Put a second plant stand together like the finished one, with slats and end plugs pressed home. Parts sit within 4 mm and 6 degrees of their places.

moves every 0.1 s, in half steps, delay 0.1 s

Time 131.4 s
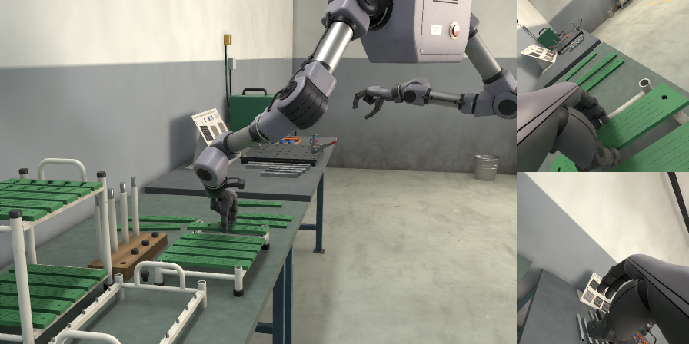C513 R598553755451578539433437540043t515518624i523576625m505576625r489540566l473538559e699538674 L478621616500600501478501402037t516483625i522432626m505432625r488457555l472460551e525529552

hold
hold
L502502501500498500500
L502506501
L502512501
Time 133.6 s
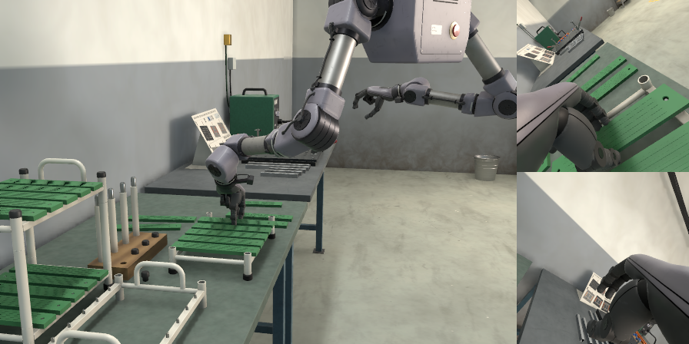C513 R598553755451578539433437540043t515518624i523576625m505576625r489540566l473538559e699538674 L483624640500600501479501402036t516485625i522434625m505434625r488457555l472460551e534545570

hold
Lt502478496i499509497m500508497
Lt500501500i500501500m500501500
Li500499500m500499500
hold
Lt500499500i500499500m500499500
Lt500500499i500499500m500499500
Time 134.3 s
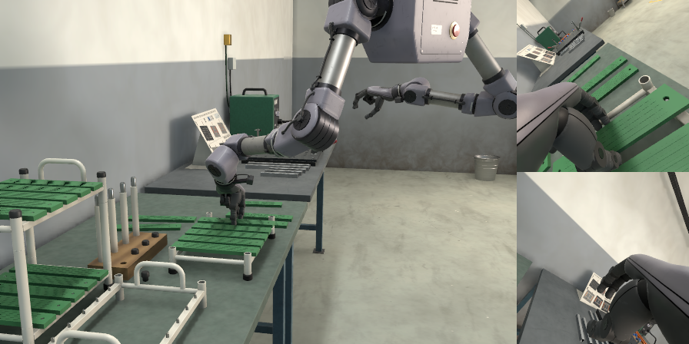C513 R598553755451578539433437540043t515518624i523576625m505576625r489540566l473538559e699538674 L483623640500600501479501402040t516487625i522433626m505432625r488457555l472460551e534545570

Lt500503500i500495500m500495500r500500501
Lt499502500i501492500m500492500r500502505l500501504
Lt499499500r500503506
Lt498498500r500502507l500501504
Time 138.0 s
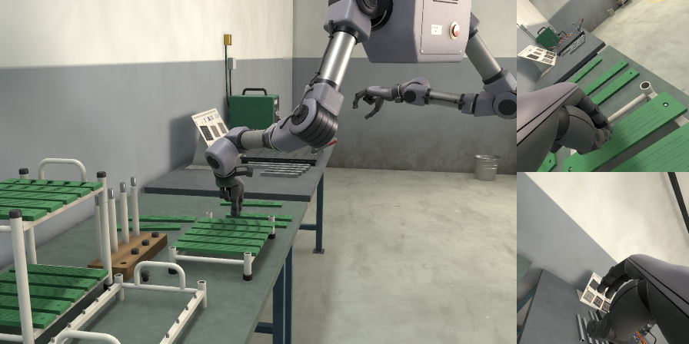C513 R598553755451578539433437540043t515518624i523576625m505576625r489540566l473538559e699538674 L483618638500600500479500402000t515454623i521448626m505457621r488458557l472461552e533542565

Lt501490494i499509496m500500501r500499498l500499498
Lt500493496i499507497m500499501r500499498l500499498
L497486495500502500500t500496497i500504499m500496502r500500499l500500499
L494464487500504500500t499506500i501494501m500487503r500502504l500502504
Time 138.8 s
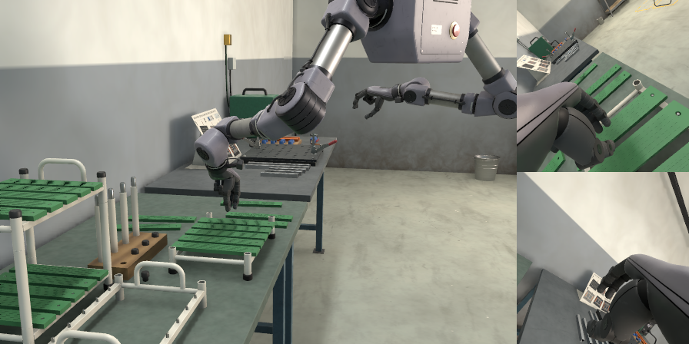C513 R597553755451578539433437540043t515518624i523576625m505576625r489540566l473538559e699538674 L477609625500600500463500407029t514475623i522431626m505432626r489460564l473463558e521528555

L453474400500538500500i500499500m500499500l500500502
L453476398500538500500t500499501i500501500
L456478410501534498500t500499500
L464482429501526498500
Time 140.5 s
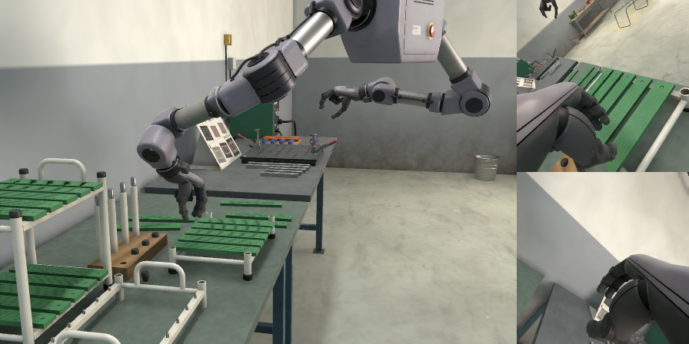C513 R554553756444578529427437526043t515518624i523576625m505576625r489540566l473538559e664538698 L454603576500600501449500414029t515475624i522432625m505432626r489460566l473463560e505514537

B548531576
B546530573
B543528568
B536523557
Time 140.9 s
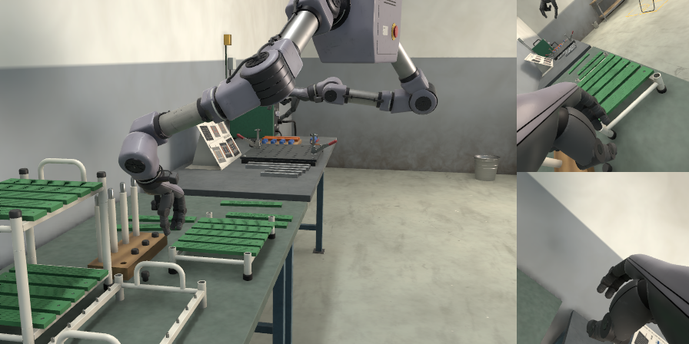C513 R505553746439578516423437510043t515518624i523576625m505576625r489540566l473538559e627538714 L447602549500600501469501405029t515475624i522432625m505432626r489460566l473463560e506514523

B530519547
B522514535
B513507520
hold
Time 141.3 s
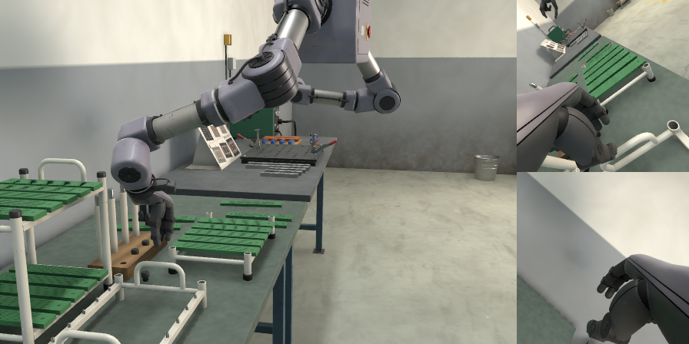C513 R479553735437578508422437500043t515518624i523576625m505576625r489540566l473538559e607538719 L445602533500600501482500402029t515475624i522432625m505432626r489460566l473463560e507514515

hold
hold
hold
hold
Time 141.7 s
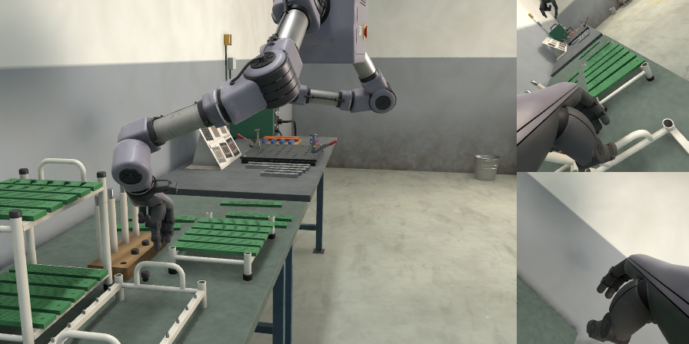C513 R478553735437578508422437499043t515518624i523576625m505576625r489540566l473538559e607538719 L446603533500600500482500402029t515475624i522432625m505432626r489460566l473463560e507514516

hold
L496518499
L492536499500502500500
L492548504500502500500
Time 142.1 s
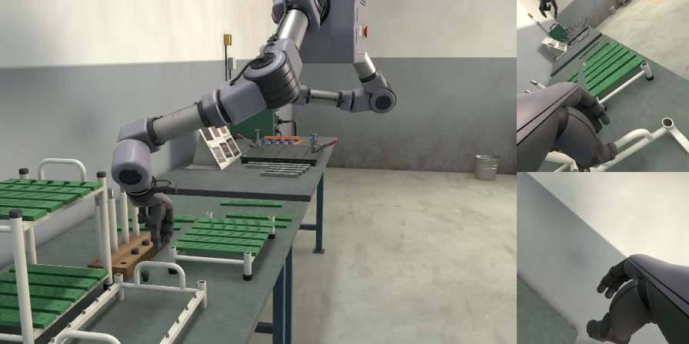C513 R478553735437578508422437499043t515518624i523576625m505576625r489540566l473538559e607538719 L446605532500600501482500402029t515475624i522432625m505432626r489460566l473463560e506518519

L492550504498502499500
L496546501
L497538501
L500534500
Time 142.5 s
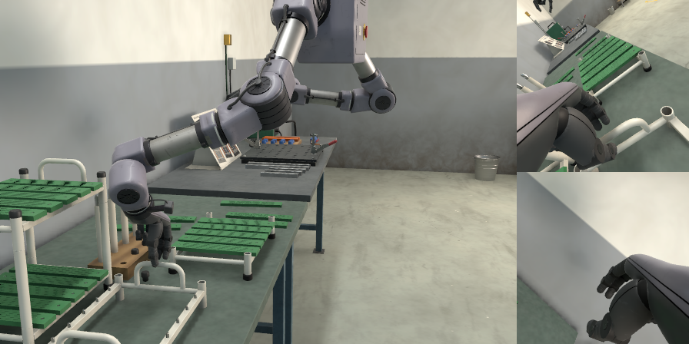C513 R478553736437578508422437499043t515518624i523576625m505576625r489540566l473538559e607538719 L444615533500600500481500402029t515475624i522432625m505432626r489460566l473463560e503528527

L500530500
L500518500
hold
hold
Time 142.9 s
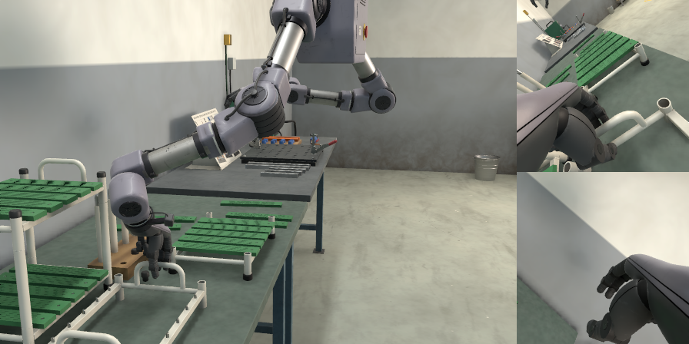C513 R478553735437578508422437499043t515518624i523576625m505576625r489540566l473538559e607538719 L444620533500600500481500402029t515475624i522432625m505432626r489460566l473463560e501530531

Li500501500m500502499
L500500500t500496500i500504500m500506499
Lm500505500
Li500504500m500504500
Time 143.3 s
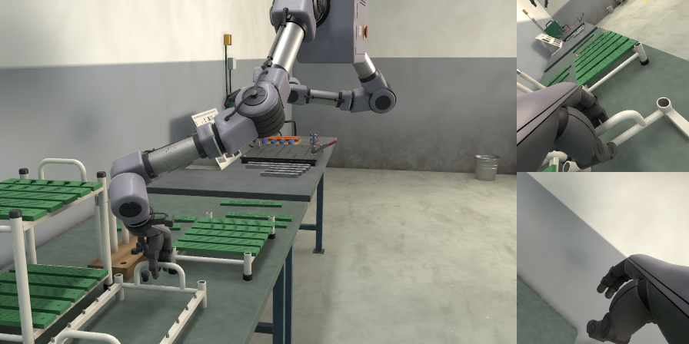C513 R478553735437578508422437499043t515518624i523576625m505576625r489540566l473538559e607538719 L444620533500600500481500402022t515472624i522435625m505436625r489460566l473463560e501530531

Lt500497500i500504500m500504500
Lt500497500i500504500m500505500
Lt500497500i500504500m500504500
Lt500497500i500504500m500505500
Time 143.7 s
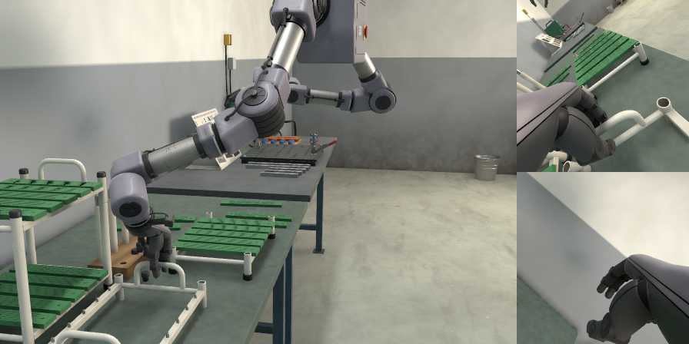C513 R478553735437578508422437499043t515518624i523576625m505576625r489540566l473538559e607538719 L444620533500600500481500402014t515469624i522439625m505442625r489460566l473463560e501530531

Lt500497500i500504500m500505500
Lt500496500i500505500m500505500
Li500505500m500505500
Lt499496500i500505500
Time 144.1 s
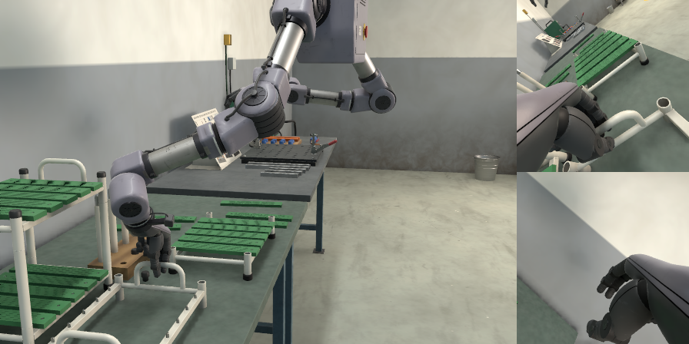C513 R478553735437578508422437499043t515518624i523576625m505576625r489540566l473538559e607538719 L444620533500600500481500402004t516465624i521445625m505448625r489460566l473463560e501530531

Lt499496500i500505500
Lt500496500
Lt500496500i500501499
L499496497t500496500
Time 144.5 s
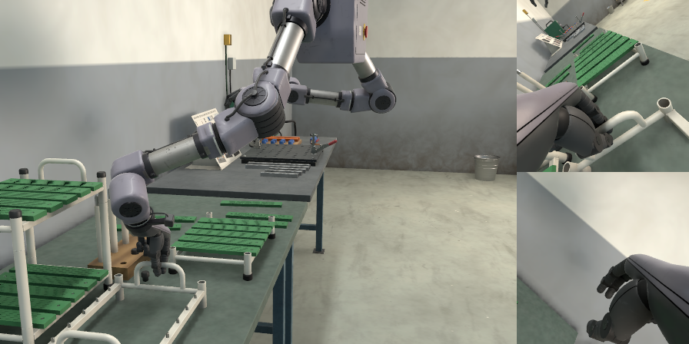C513 R478553736437578508422437499043t515518624i523576625m505576625r489540566l473538559e607538719 L444620533500600500481500402000t515461624i521447626m505450625r489460566l473463560e501530531

L499494497t501495498i500506498m500503498
Lt503480491i499514495m500510494r500500498l500500498
Lt505468482i498522490m500516490r500500497
Lt506464478i498524488m500517489r500500497l500500497
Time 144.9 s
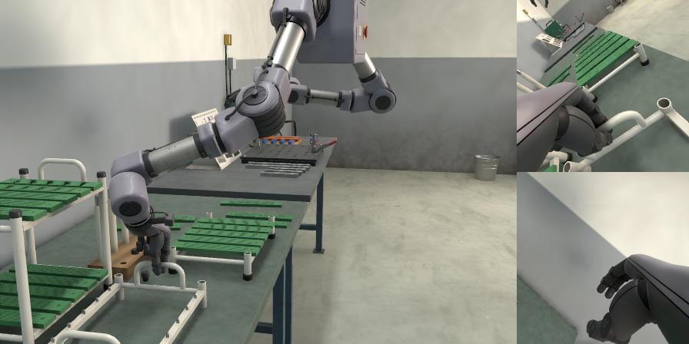C513 R478553736437578508422437499043t515518624i523576625m505576625r489540566l473538559e607538719 L444620533500600500481500402000t515458623i521448625m505453623r489460564l473463558e502530530

Lr500500497
L501496503t505466480r500500497l500500498
L513496511500504500500r500500497l500500498
L529494522500508500500r500500497l500500498
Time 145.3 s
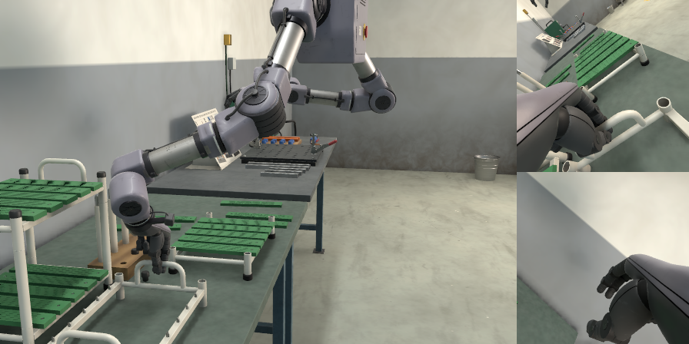C513 R478553735437578508422437499043t515518624i523576625m505576625r489540566l473538559e607538719 L445619534501600500480500402000t515457623i521449625m505454623r489460560l473463556e503530529

L544496533500512500500r500499497l500500498
L551494538500514500500r500499497l500499498
L554494541502514501500l500499498
L553496538502512501500r500499498l500499498
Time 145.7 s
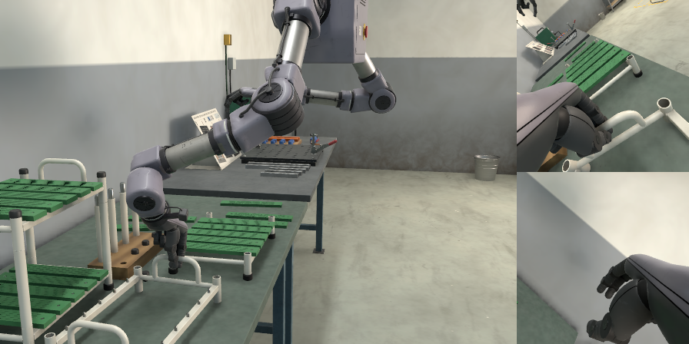C513 R478553735437578508422437499043t515518624i523576625m505576625r489540566l473538559e607538719 L456619541500600499471500404000t515457623i521449625m505454623r488459557l473462553e513528525

L553498538502512501500
L551500538502512501500r500499499l500499499
L541504530500510500500r500499500
L525508519500506500500l500499499
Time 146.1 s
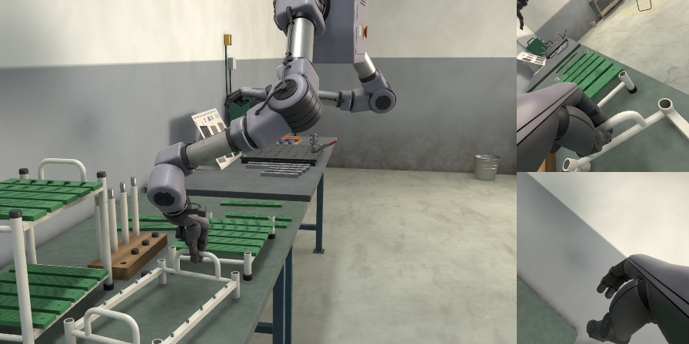C513 R478553735437578508422437499043t515518624i523576625m505576625r489540566l473538559e607538719 L466619549500600500463500407000t515457623i521449625m505454623r488457556l472461551e520527523

L511506510
L503500503
L500498500
hold
hold
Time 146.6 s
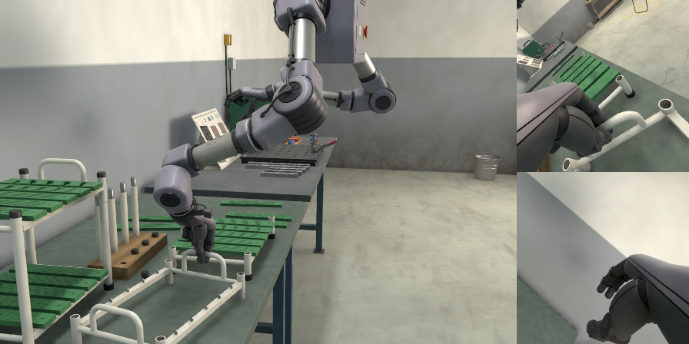C513 R478553735437578508422437499043t515518624i523576625m505576625r489540566l473538559e607538719 L468620550500600500463500407000t515457623i521449625m505454623r488457556l472460551e522527523

hold
L500498500
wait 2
L500502500t503482492i499512495m500507496
Lt500501500i500501500m500501500
Li500499500m500499500
L501500498
Lt499500499i500500499m500499499
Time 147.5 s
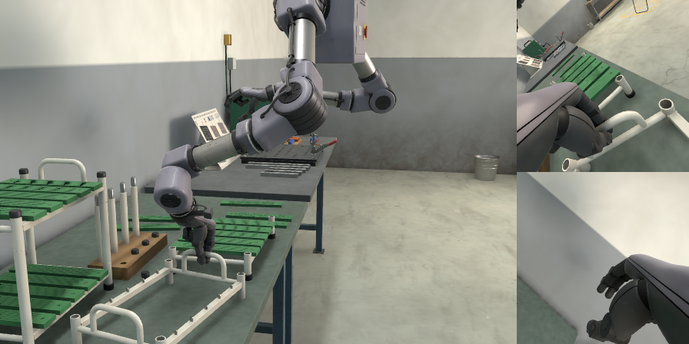C513 R478553735437578508422437499043t515518624i523576625m505576625r489540566l473538559e607538719 L468620550500600500463500407000t515459623i521447626m505453623r488457556l472460551e522528524

Li500499500m500499500
Lt499504500i500495500m500495500
Lt500509501i501490500m500488501r500502505l500501504
Lt500513502i501489500m500484502r500503506
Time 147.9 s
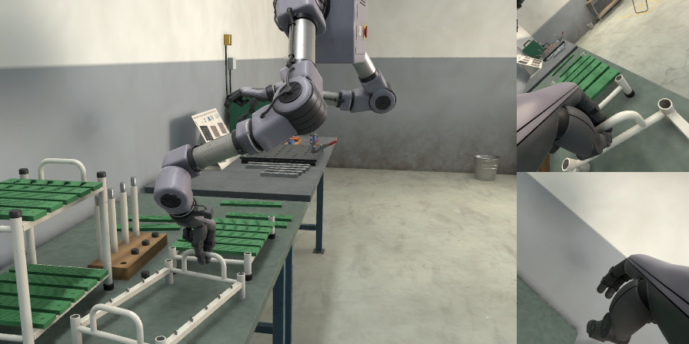C513 R478553735437578508422437499043t515518624i523576625m505576625r489540566l473538559e607538719 L468620550500600500463500407000t515461623i521444625m505449623r488457556l472460551e522528524

Lt500512501i501490500m500486502r500503507l500501505
Lt500507501r500501505l500501505
Lt500502500r500500504
Ll500501503
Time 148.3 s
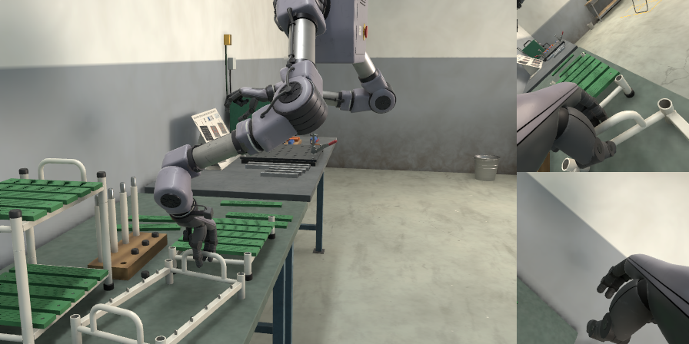C513 R478553735437578508422437499043t515518624i523576625m505576625r489540566l473538559e607538719 L468620550500600500463500407026t515474624i522433625m505433625r489460564l473462558e522528524

hold
hold
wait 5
L500486500
L500460500
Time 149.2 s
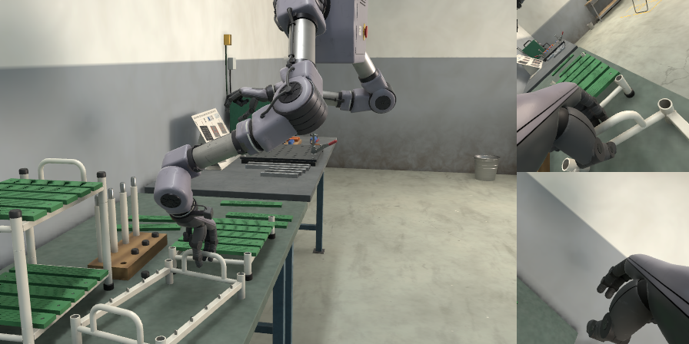C513 R478553736437578508422437499043t515518624i523576625m505576625r489540566l473538559e607538719 L468619550500600500463500407026t515473624i522432625m505433625r489460566l473463560e522527523

L489442509500498500500t500502500i500499500m500498500
L469438530500494500500
L446442554503490499500
L432450566503486499500
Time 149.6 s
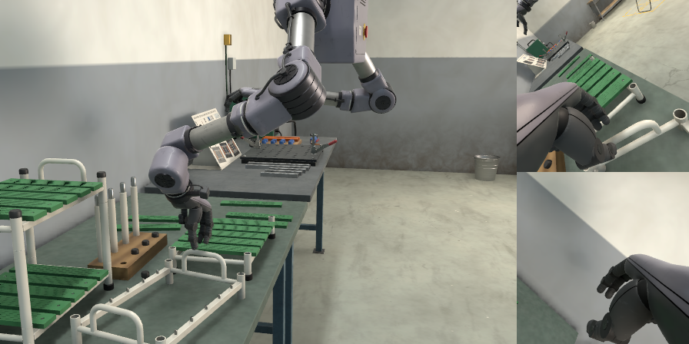C513 R478553735437578508422437499043t515518624i523576625m505576625r489540566l473538559e607538719 L462607556500600500466500406029t515475624i522431625m505431625r489460566l473463560e518519517

L426456571502484501500
L428460573502484501500
L428460573502486501500
L426458571500486500500
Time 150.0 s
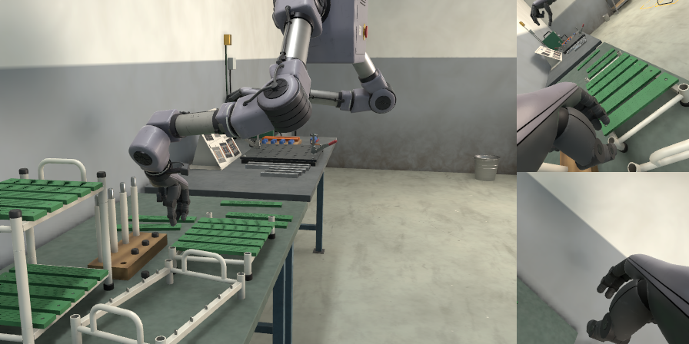C513 R478553735437578508422437499043t515518624i523576625m505576625r489540566l473538559e607538719 L446598571500600501477501403029t515475624i522431625m505431625r489460566l473463560e512529526

L426458572500484500500
L428460571502484501500
L426458572501484503500
L426458571501486503500
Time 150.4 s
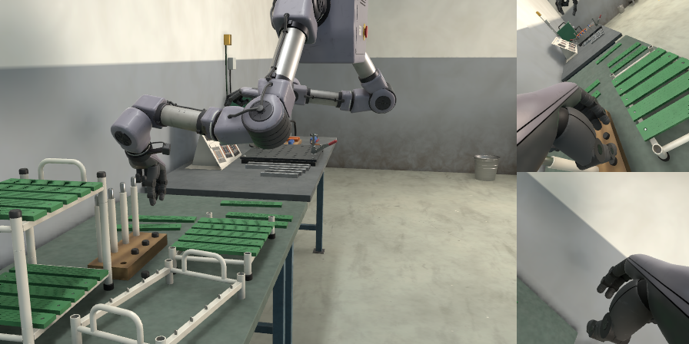C513 R478553735437578508422437499043t515518624i523576625m505576625r489540566l473538559e607538719 L430589586500600502488502401029t515475624i522431625m505431625r489460566l473463560e502539541

L426458572502486501500
L426458572500484500500
L428460571499484502500
L428462571501486503500
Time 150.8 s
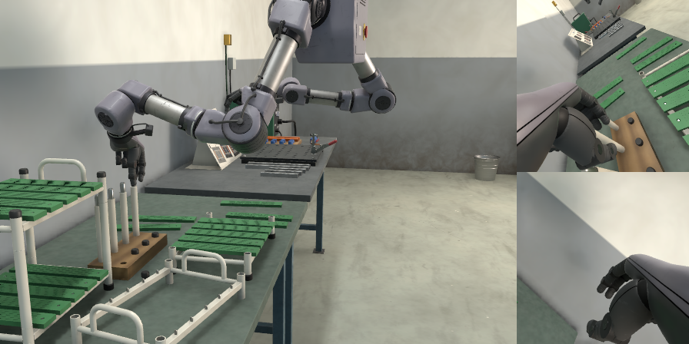C513 R478553735437578508422437499043t515518624i523576625m505576625r489540566l473538559e607538719 L415580601499600502500502400029t515475624i522431625m505431625r489460566l473463560e490544561

L441482558502488501500
L463514536500492500500
L484528516
L496518505
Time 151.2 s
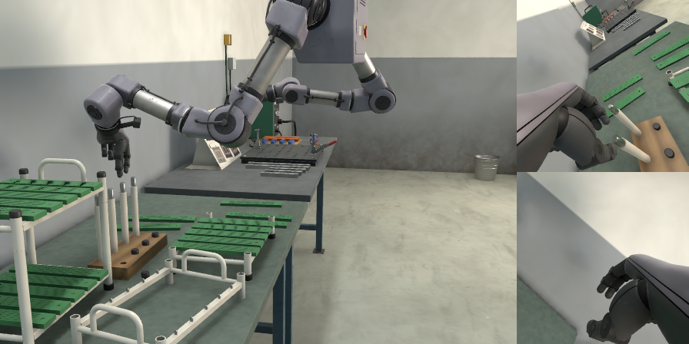C513 R478553736437578508422437499043t515518624i523576625m505576625r489540566l473538559e607538719 L406581610499600503506503400029t515475624i522431625m505431625r489460566l473463560e483544573

hold
hold
hold
L504518495499500502500
L504536493
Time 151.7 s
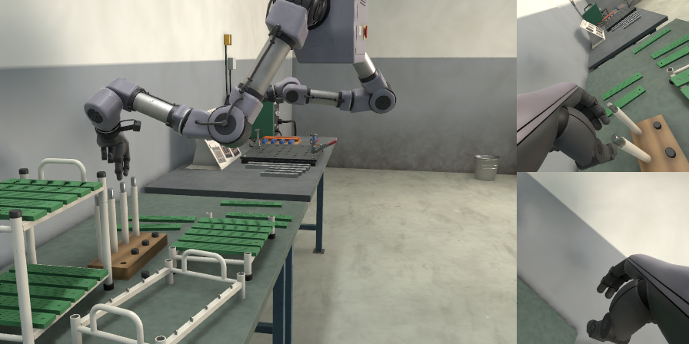C513 R478553735437578508422437499043t515518624i523576625m505576625r489540566l473538559e607538719 L406582610499600503506503400029t515475624i522431625m505431625r489460566l473463560e484545573

L506548496
L501548498
L500548500
L500542500
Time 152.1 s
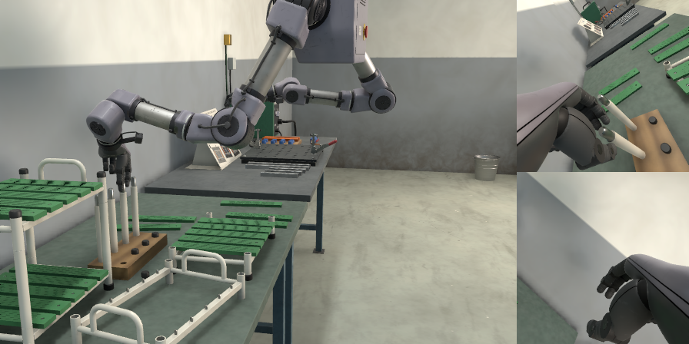C513 R478553735437578508422437499043t515518624i523576625m505576625r489540566l473538559e607538719 L406592609498600503505503400029t515475624i522431625m505431625r489460566l473463560e485546575

L500524500
hold
hold
Lt500499500i500502500m500501500
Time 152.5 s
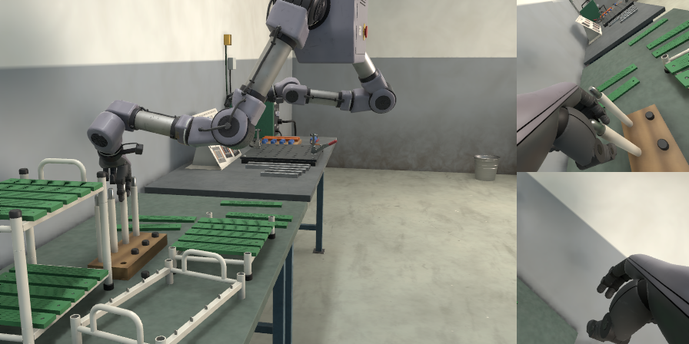C513 R478553735437578508422437499043t515518624i523576625m505576625r489540566l473538559e607538719 L406596609498600503505503400029t515475624i522431625m505431625r489460566l473463560e485546575

Lt500495500i500505500m500505500
hold
Lt500496500i499505500m500505500
Lt500496500i499505500m500505500
Li499505500m500505500
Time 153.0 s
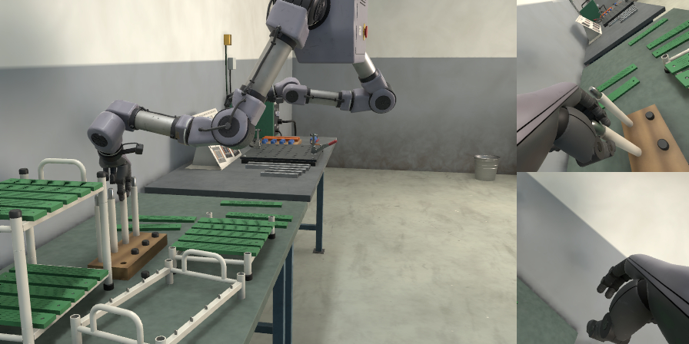C513 R478553735437578508422437499043t515518624i523576625m505576625r489540566l473538559e607538719 L406596609498600503505503400019t515470624i522437626m505437625r489460566l473463560e485546575

Lt500497500i499506500m500505500
Lt500501500i500501500m500501500
Lt501493498i500503498m500502498r500500499l500500499
Lt502485495i500506497m500505497r500500497l500500497
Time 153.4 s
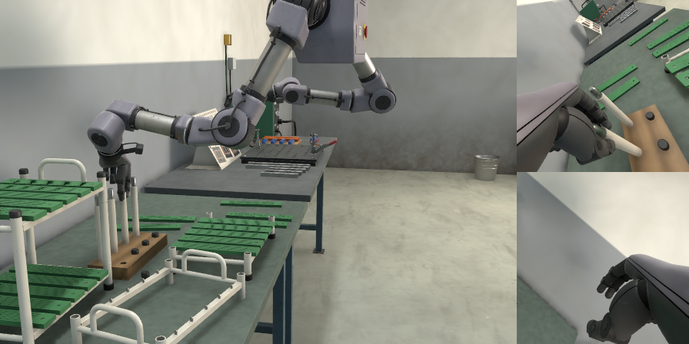C513 R478553735437578508422437499043t515518624i523576625m505576625r489540566l473538559e607538719 L406596609498600503505503400015t515470625i522441626m505440626r489460566l473463560e485546575

L500496500t502481494i499509497m500508497
L500476500r500500497l500500497
L500456500m500508497r500500497l500500498
L500448500m500508496l500500498
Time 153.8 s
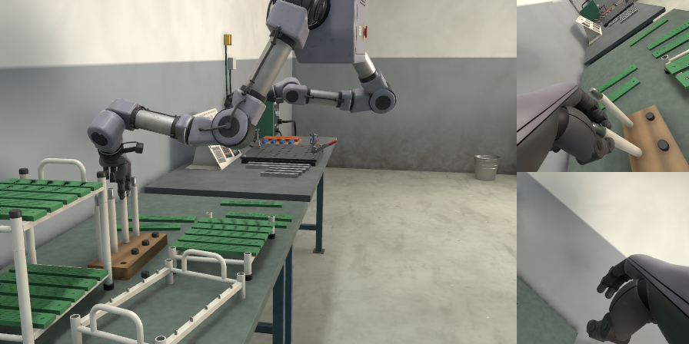C513 R478553735437578508422437499043t515518624i523576625m505576625r489540566l473538559e607538719 L406593609498600503506503400011t515467624i522441625m505441625r489460562l473463556e485546574

L500450500r500500497l500500498
L500470500l500499498
L498488499r500499497l500499498
hold
